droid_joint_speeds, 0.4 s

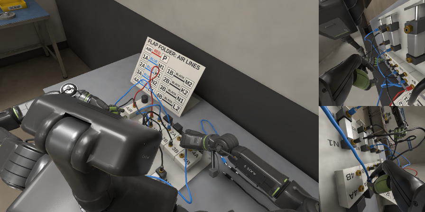R joints 69 59 -83 118 -91 37 123, 438 -109 86, 46 16 -87, -17 98 9, 1, tips 15 35 124, 16 57 125, 6 45 63, -10 42 56, -22 42 51. L joints 24 71 -28 114 -40 56 29, 410 178 188, 65 -68 -34, 72 69 1, 11, tips 15 -28 124, 15 -66 125, 6 -43 74, -10 -40 66, -21 -39 60. Torso joints 419. Base. Camera -80 -143 826, 67 22 -71, 37 -93 6

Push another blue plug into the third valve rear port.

[0.11, -0.21, 0.09, -0.36, 0.51, 0.35, 0.22, 1.00, 0.000, 0.000, 0.000, 0.000, 0.000, 0.000, 0.000, 0.000, 0.000, 0.000, 0.000, 0.000, 0.000, 0.000, 0.000, 0.00, 0.00, 0.00, 0.00, 0.00, 0.00, 0.00, 0.88, 0.000, 0.000, 0.000, 0.000, 0.000, 0.000, 0.000, 0.000, 0.000, 0.000, 0.000, 0.000, 0.000, 0.000, 0.000, 0.000, 0.000, 0.000, 0.000]
